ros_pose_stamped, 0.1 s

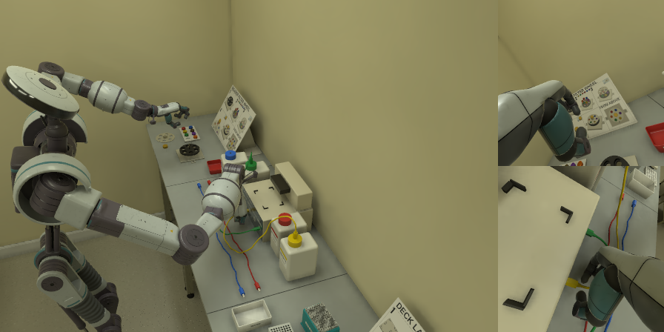R 719 25 45, 8 54 -84, -14 -83 -55, 9, tips 24 37 133, 26 79 135, 9 54 90. L 602 630 243, 53 15 -83, -81 -21 -55, 16, tips 24 -33 133, 26 -84 135, 9 -54 93. Base. Camera 250 -1488 1394, 27 78 -56, 95 -33 0
right_pose: {position: {x: 0.7193, y: 0.0251, z: 0.0454}, orientation: {x: -0.956, y: 0.077, z: -0.021, w: 0.284}}
right_gripper: {position: 0.0088}
right_thumb: {thumb_x: 0.0244, thumb_y: 0.0372, thumb_z: 0.1334}
right_index: {index_x: 0.0263, index_y: 0.0786, index_z: 0.1352}
right_middle: {middle_x: 0.0088, middle_y: 0.0541, middle_z: 0.0900}
left_pose: {position: {x: 0.6016, y: 0.6305, z: 0.2431}, orientation: {x: -0.758, y: 0.585, z: -0.172, w: 0.232}}
left_gripper: {position: 0.0162}
left_thumb: {thumb_x: 0.0244, thumb_y: -0.0326, thumb_z: 0.1332}
left_index: {index_x: 0.0259, index_y: -0.0840, index_z: 0.1354}
left_middle: {middle_x: 0.0089, middle_y: -0.0544, middle_z: 0.0929}
base: {forward: 0.0000, left: 0.0000, turn_left: 0.000}

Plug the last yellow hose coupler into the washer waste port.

right_pose: {position: {x: 0.7203, y: 0.0243, z: 0.0454}, orientation: {x: -0.956, y: 0.077, z: -0.020, w: 0.284}}
right_gripper: {position: 0.0033}
right_thumb: {thumb_x: 0.0244, thumb_y: 0.0416, thumb_z: 0.1333}
right_index: {index_x: 0.0273, index_y: 0.0741, index_z: 0.1352}
right_middle: {middle_x: 0.0088, middle_y: 0.0547, middle_z: 0.0930}
left_pose: {position: {x: 0.6014, y: 0.6304, z: 0.2434}, orientation: {x: -0.758, y: 0.585, z: -0.172, w: 0.232}}
left_gripper: {position: 0.0169}
left_thumb: {thumb_x: 0.0244, thumb_y: -0.0325, thumb_z: 0.1339}
left_index: {index_x: 0.0256, index_y: -0.0837, index_z: 0.1349}
left_middle: {middle_x: 0.0089, middle_y: -0.0544, middle_z: 0.0930}
